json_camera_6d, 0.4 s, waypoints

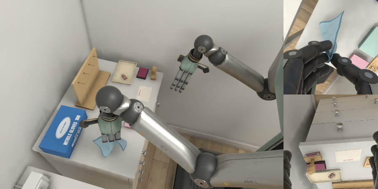R 189 -88 1044, -28 51 82, -26 78 -57, 126, tips 0 -75 145, 23 74 147, 0 74 147, -23 74 147. L -119 144 776, -12 56 82, -22 -82 53, 0, tips 0 8 144, 23 -7 146, 0 -10 146, -23 -7 146. Camera 1714, 4 -59 -81
{"right": {"position": [0.189, -0.088, 1.044], "rotation": [0.925, 0.371, 0.087, -0.259, 0.779, -0.571], "gripper": 0.126, "thumb": [0.000, -0.075, 0.145], "index": [0.023, 0.074, 0.147], "middle": [0.000, 0.074, 0.147], "ring": [-0.023, 0.074, 0.147]}, "left": {"position": [-0.119, 0.144, 0.776], "rotation": [-0.969, 0.117, -0.217, -0.218, -0.819, 0.531], "gripper": 0.000, "thumb": [0.000, 0.008, 0.144], "index": [0.023, -0.007, 0.146], "middle": [0.000, -0.010, 0.146], "ring": [-0.023, -0.007, 0.146]}}

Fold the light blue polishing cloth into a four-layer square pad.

{"right": {"position": [0.189, -0.088, 1.044], "rotation": [0.925, 0.371, 0.087, -0.259, 0.779, -0.570], "gripper": 0.126, "thumb": [0.000, -0.075, 0.145], "index": [0.023, 0.074, 0.147], "middle": [0.000, 0.074, 0.147], "ring": [-0.023, 0.074, 0.147]}, "left": {"position": [-0.127, 0.121, 0.766], "rotation": [-0.983, -0.156, -0.097, 0.080, -0.837, 0.542], "gripper": 0.000, "thumb": [0.000, 0.007, 0.144], "index": [0.023, -0.007, 0.146], "middle": [0.000, -0.008, 0.146], "ring": [-0.023, -0.006, 0.146]}}
